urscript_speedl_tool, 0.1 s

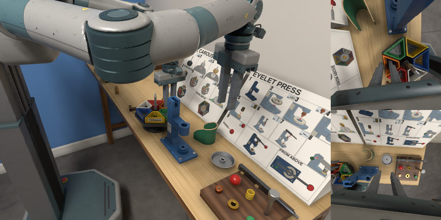R 187 316 573, 0 100 0, 40 0 -92, 35. L 22 488 851, 0 100 0, -86 0 -50, 21. Base. Camera 574, 0 52 86, 100 -1 0

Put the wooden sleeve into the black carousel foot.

speedl(in_tool([0.000, 0.000, 0.000, 0.00, 0.00, 0.00]), a=5) # right
rq_move(186) # right
speedl(in_tool([0.000, -0.001, -0.060, 0.00, 0.00, 0.00]), a=5) # left
rq_move(213) # left
set_base([0.000, 0.000, 0.00])
